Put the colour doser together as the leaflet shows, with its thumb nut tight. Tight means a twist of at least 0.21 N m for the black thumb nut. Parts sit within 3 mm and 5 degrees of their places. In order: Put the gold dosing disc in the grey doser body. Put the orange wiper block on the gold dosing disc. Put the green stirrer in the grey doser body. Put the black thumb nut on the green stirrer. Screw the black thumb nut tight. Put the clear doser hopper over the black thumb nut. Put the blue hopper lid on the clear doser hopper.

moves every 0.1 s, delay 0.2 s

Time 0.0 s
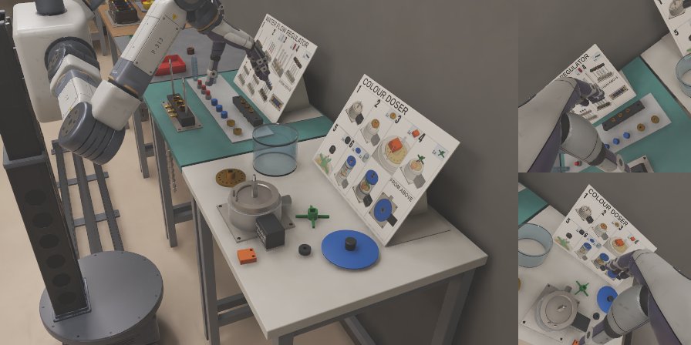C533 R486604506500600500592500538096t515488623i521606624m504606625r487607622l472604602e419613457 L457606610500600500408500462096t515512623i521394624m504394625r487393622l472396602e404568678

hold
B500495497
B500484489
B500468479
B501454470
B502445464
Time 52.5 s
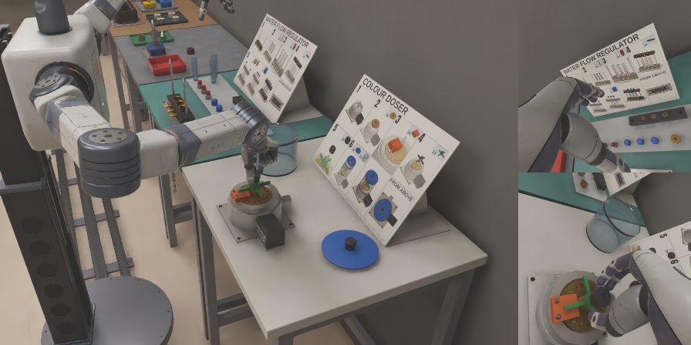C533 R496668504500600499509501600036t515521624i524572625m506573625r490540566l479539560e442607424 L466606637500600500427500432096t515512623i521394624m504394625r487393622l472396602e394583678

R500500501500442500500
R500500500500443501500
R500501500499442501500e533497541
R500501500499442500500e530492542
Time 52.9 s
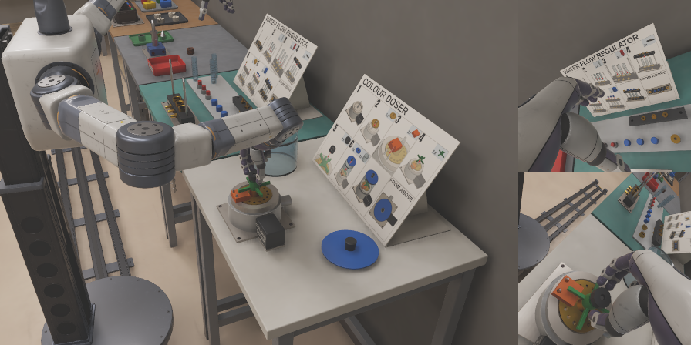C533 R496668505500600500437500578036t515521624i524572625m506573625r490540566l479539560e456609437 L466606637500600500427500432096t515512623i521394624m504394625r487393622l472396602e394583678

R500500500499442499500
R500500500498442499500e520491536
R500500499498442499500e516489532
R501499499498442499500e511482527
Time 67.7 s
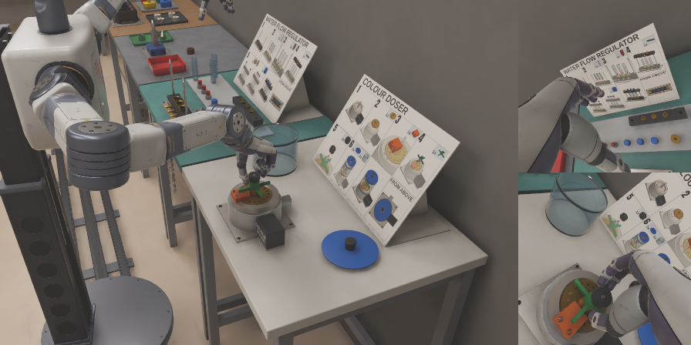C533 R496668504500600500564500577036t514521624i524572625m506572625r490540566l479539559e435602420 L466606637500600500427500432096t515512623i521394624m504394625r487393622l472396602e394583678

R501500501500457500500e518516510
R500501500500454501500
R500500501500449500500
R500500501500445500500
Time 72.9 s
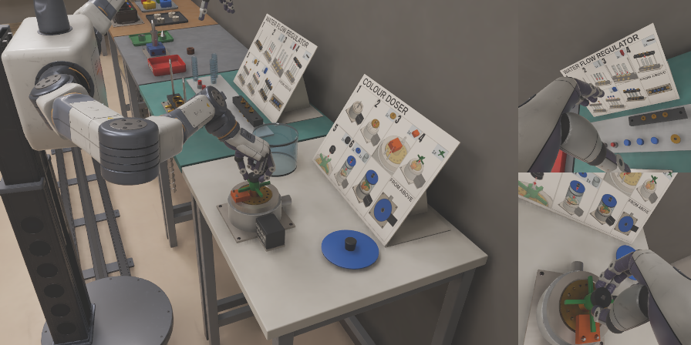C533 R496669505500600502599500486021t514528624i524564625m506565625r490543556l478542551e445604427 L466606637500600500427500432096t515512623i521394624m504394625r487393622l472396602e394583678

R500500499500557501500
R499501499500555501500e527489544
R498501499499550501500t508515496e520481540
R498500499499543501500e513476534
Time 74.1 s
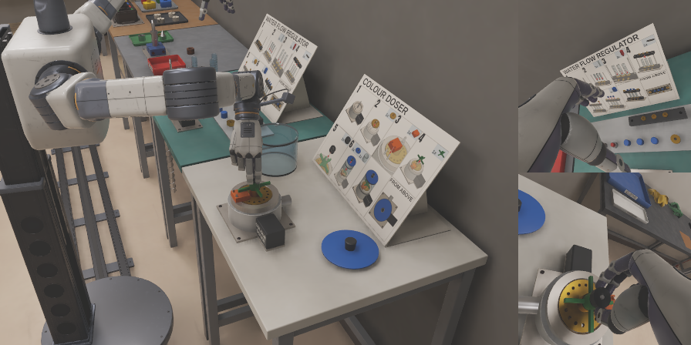C533 R496669505501600500500500400020t510529623i524564625m506564625r490543556l478542551e468593459 L466606637500600500427500432096t515512623i521394624m504394625r487393622l472396602e394583678

Rt500499500i500501500m500501500
R501498500t500497500i500503500m500503500
R500497500t501495500i500505500m500505500
R500489502t503487500i500513500m500512500r500500503l500499503e498489503
R501480506500498500500t505488500i500511500r500499504e496478506
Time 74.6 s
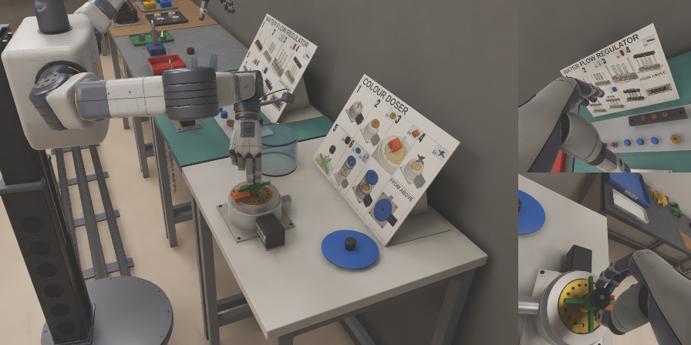C533 R496669504501600500500500400024t508527623i524565625m506566625r490543556l478542551e468593459 L466606637500600500427500432096t515512623i521394624m504394625r487393622l472396602e394583678

R505480522500494500500t504493501r500498507l501498506e501478520
R509487540500489500500t503498501e508488535
R511496552500486500500r500500503l500500503e512496544
R512500555500486500500r500500502l500500502
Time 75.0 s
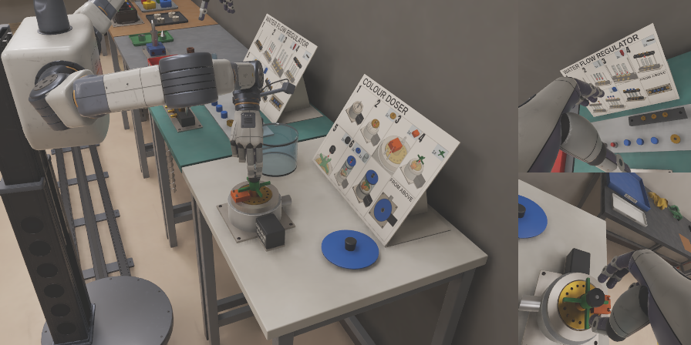C533 R497662510501600500505500400048t513515624i524578625m506578625r490541562l478540556e469586467 L466606636500600500427500432096t515512623i521394624m504394625r487393622l472396602e394583678

R512502556500486500500r500500502
R511504556500485500500
R512505557500484500500r500500502l501500501
R512507558500484500500e501506549
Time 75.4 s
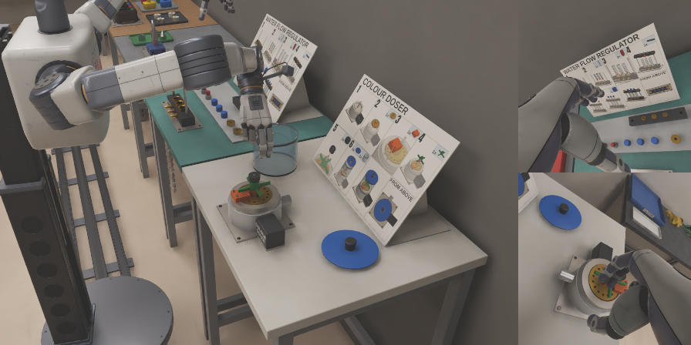C533 R502662532500600500524499403048t514515624i524578625m506578625r490541565l478539559e473587486 L466606637500600500427500432096t515512623i521394624m504394625r487393622l472396602e394583678

R512509557501484500500
R512510556501485500500
R511509548501487500500
R508507537500490499500
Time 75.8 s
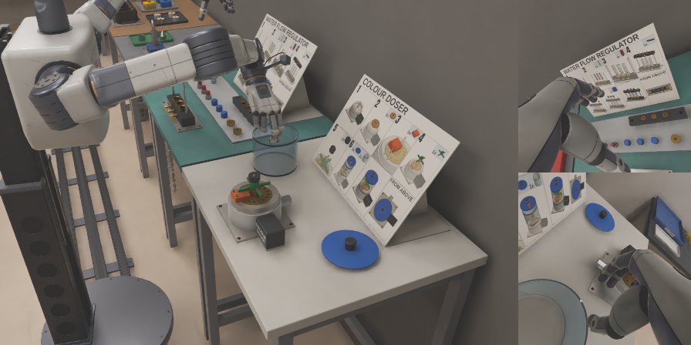C533 R507664552500600499543499409048t514515625i524578625m506578625r490541566l479539559e474590501 L466606637500600500427500432096t515512623i521394624m504394625r487393622l472396602e394583678

R505505521500493499500
R502502509
hold
hold
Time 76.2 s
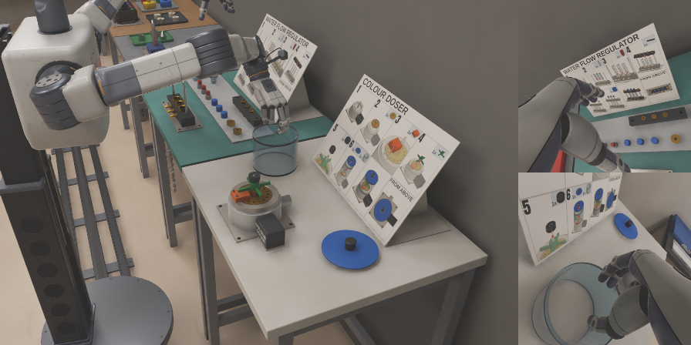C533 R510667568500600499556499417048t514515625i524578625m506578625r490541566l479539559e473595514 L466606637500600500427500432096t515512623i521394624m504394625r487393622l472396602e394583678

R500500499
R500503500
R500511500
R501519500
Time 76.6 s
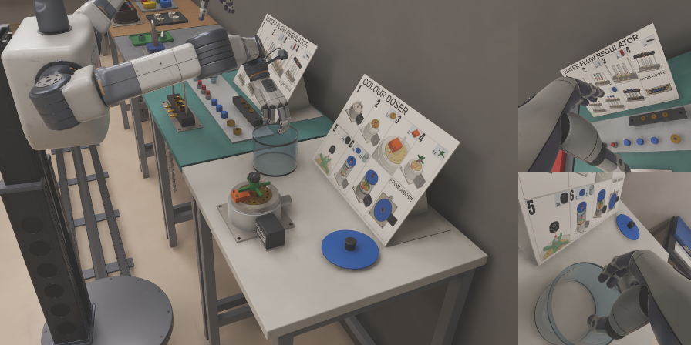C533 R510667568500600500556500417048t514515625i524578625m506578625r490541566l479539559e473595514 L466606637500600500427500432096t515512623i521394624m504394625r487393622l472396602e394583678

R501524499
R500523500
R500520500
R500515500
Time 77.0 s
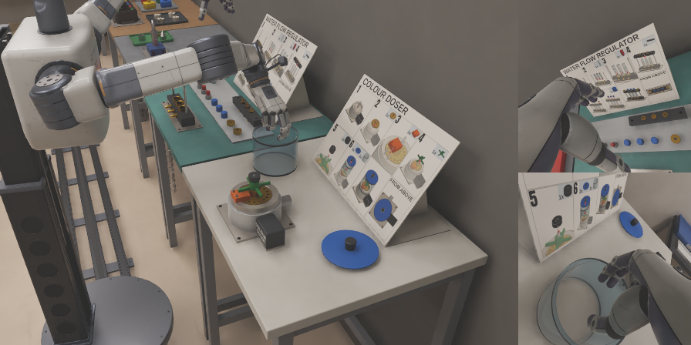C533 R511674568500600499556500417048t514515625i524578625m506578625r490541566l479539559e473599515 L466606637500600500427500432096t515512623i521394624m504394625r487393622l472396602e394583678

hold
hold
R500500500
hold
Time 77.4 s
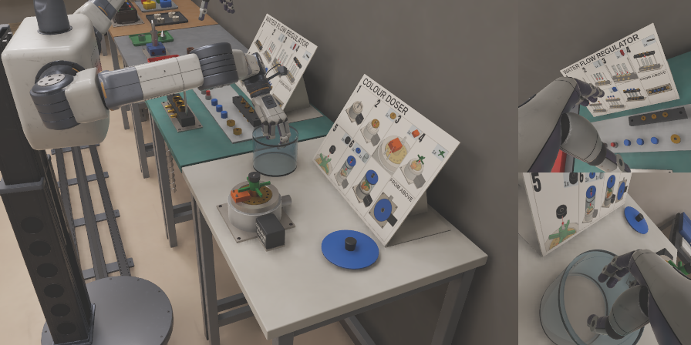C533 R511680568500600499556500417048t514515625i524578625m506578625r490541566l479539559e474602515 L466606637500600500427500432096t515512623i521394624m504394625r487393622l472396602e394583678

Rt501497500i500504500m500504500
Rt501485500i500516500m500516500
R500501500t501476499i500523500m500527500
Rt500477498i500519500m500523500
Rm500516499
Rt500489497i500505498m500513498
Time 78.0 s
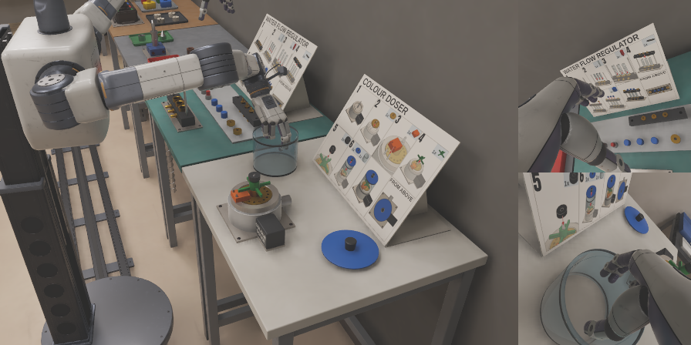C533 R511680568500600500556500417076t515501625i524593626m506593626r490541566l479539559e474603515 L466606637500600500427500432096t515512623i521394624m504394625r487393622l472396602e394583678

Rt501486497m500513498
Rt501484496m500514497
R500499500t501482495m500515496
R500489500t502480494m500515496
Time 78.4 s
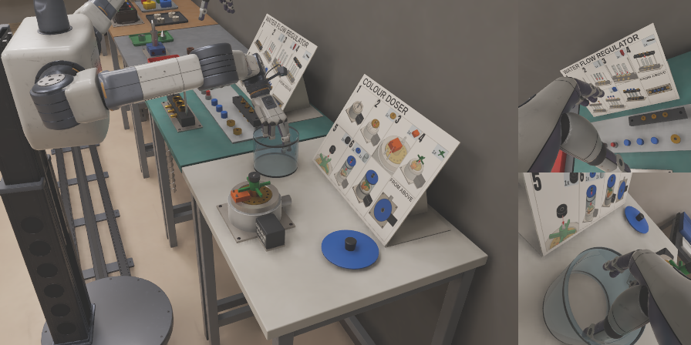C533 R511680568500600500556500417088t514498625i524602626m506600627r490541566l479539559e474603515 L466606637500600500427500432096t515512623i521394624m504394625r487393622l472396602e394583678

R500474500501500500500t503479492m500516495
R499457497t503477492m500517495
R498447493t502476491m500518494e497468488
R497443487t500476490m499520493
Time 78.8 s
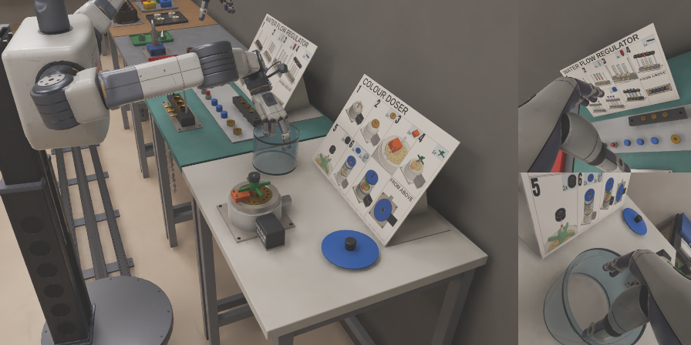C533 R511674568500600500556500417089t515497625i524602626m507600627r490541566l479539559e474598513 L466606637500600500427500432096t515512623i521394624m504394625r487393622l472396602e394583678

R496444481t502475490m499521493
R494450470t500475490m499523493
R492456461t500475490m499525493e494469458
R490467452t505473489m499526491e489465455
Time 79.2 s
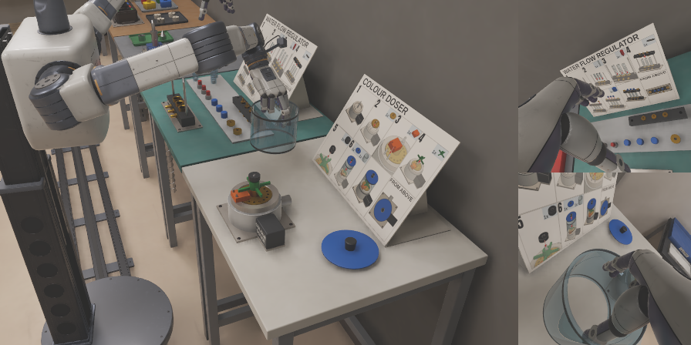C533 R509652562501600501556500417089t513496624i524602626m507599627r490541566l479539559e472585503 L466606637500600500427500432096t515512623i521394624m504394625r487393622l472396602e394583678

R488477447t503473489m498527491e487469452
R487487443t505472488m498527490e488481447
R487495442t499471488m498528490e489492444
R488500441499501500500t502470487m498529489
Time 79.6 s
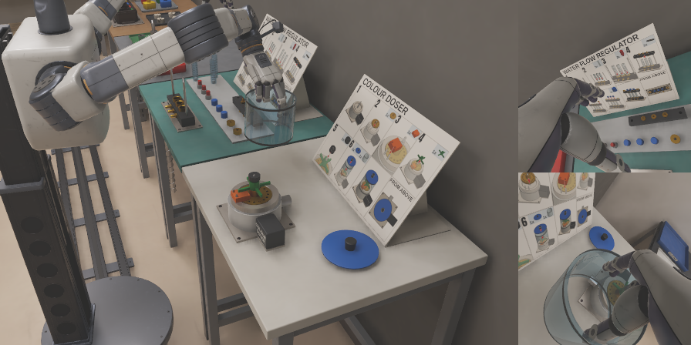C533 R505641546501600501556500417089t513497625i524602626m507601627r490541566l479539559e468575489 L466606637500600500427500432096t515512623i521394624m504394625r487393622l472396602e394583678

R488501442t498469486m499530489
R488504443t505468485m499530488
R488507445t505467485m499531488e480508448
R491517460t503466484m499532487e486510463
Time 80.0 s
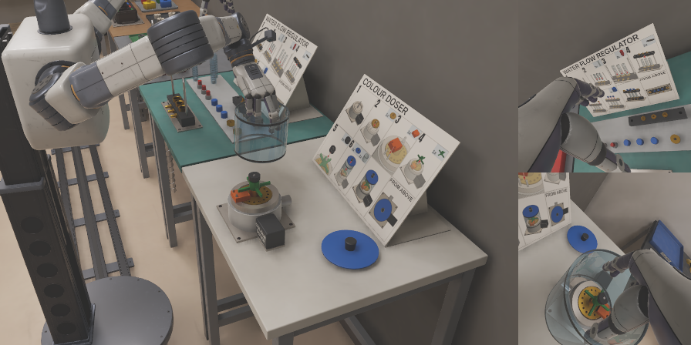C533 R499640519501600500555500417090t510497625i524602626m506601627r490541566l479539559e461574460 L466606637500600500427500432096t515512623i521394624m504394625r487393622l472396602e394583678

R495526479t504464483
R499531494
R501529500t505463483
R500520501t505463483
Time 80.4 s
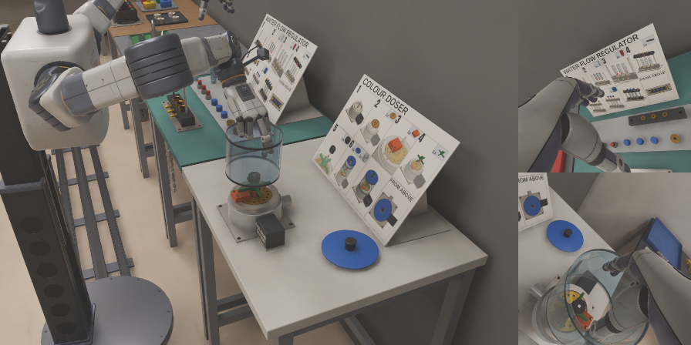C533 R496648505501600500555500417089t511498625i524602626m506603626r490541566l479539559e458579450 L466606636500600500427500432096t515512623i521394624m504394625r487393622l472396602e394583678

Rm500531488
Rt505462482m500531487
hold
R500499500t505462482m499531487
